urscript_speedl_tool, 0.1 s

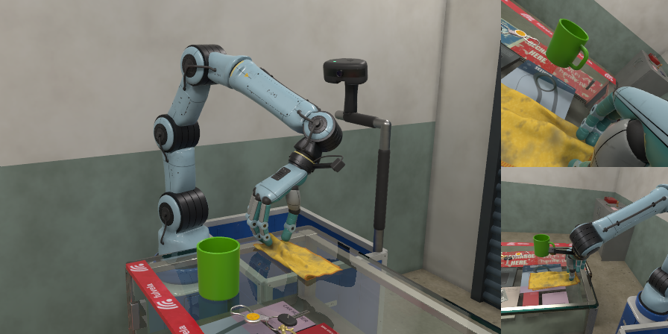R 59 442 1106, -2 100 0, -90 -2 -44, 28, tips 18 33 148, 25 79 149, 5 79 149, -15 78 145, -33 81 130. Camera 1370, 0 25 97, 100 0 0

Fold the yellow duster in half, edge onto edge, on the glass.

speedl(in_tool([0.002, -0.016, 0.017, 0.00, 0.00, 0.00]), a=5)
rq_move(199)
set_thumb([0.000, 0.001, 0.010])
set_index([0.000, -0.012, 0.004])
set_middle([0.000, -0.021, 0.004])
set_ring([0.000, 0.000, 0.000])
set_little([0.000, 0.000, 0.000])
